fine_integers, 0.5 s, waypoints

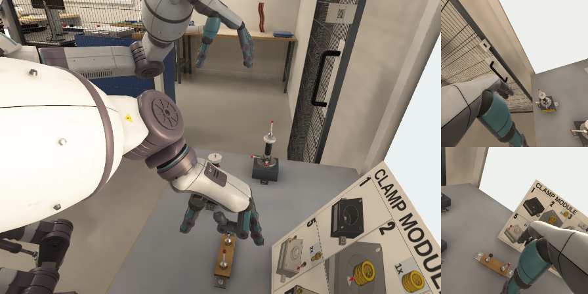R 677 -377 107, 0 0 -100, 91 -41 0, 85, tips 21 -14 152, 22 129 153, 8 54 93. L 774 14 335, 0 0 -100, -100 0 0, 119, tips 21 14 152, 30 -130 154, 6 -130 154. Base. Camera 582 -694 496, 22 83 -52, 97 -24 3
67690,-37729,10741,26364,17074,4,8498,2135,-1368,15188,2158,12911,15291,845,5429,9278,77417,1401,33452,22216,-22206,-8,11900,2140,1353,15194,2992,-12959,15360,581,-13011,15448,0,0,0

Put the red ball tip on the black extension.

68046,-38140,9749,26364,17073,7,7254,2145,-702,15342,2184,11913,15510,846,5431,9291,77396,1386,33457,22213,-22214,-13,11900,2140,1353,15194,2992,-12959,15360,581,-13011,15448,-5,-31,-1
